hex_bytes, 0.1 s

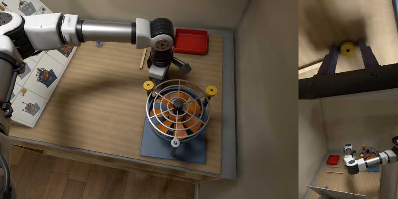R 9 584 367, 0 100 0, -36 0 -93, 44. Base. Camera 605, -6 90 44, 100 6 0

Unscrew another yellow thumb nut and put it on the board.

8007FC7AF800800800998800800800
